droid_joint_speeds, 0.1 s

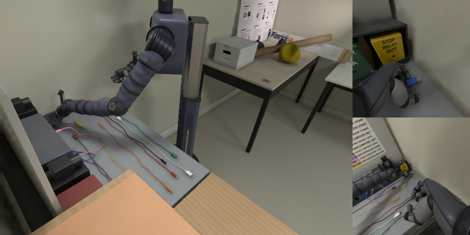R joints -34 7 4 132 62 -57 10, 319 -84 161, 0 87 -50, 100 1 0, 13, tips 17 27 107, 17 67 108, 6 43 74, -10 40 66, -21 39 59. L joints 32 12 -39 56 6 -34 78, 683 112 -2, 26 -48 -84, -88 -48 1, 14, tips 18 -26 107, 17 -67 108, 6 -43 74, -10 -40 66, -21 -39 60. Torso joints 762. Base. Camera 58 1108 786, -7 -80 -59, -100 4 6

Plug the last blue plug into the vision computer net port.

[0.00, 0.00, 0.00, 0.00, 0.00, 0.00, 0.00, 0.86, 0.000, 0.000, 0.000, 0.000, 0.000, 0.000, 0.000, 0.000, 0.000, 0.000, 0.000, 0.000, 0.000, 0.000, 0.000, 0.00, 0.00, 0.00, 0.00, 0.00, 0.00, 0.00, 0.92, 0.000, -0.015, 0.000, 0.005, 0.015, 0.000, 0.000, 0.000, 0.000, 0.000, 0.000, 0.000, 0.000, 0.000, 0.000, 0.000, 0.000, 0.000, 0.00]
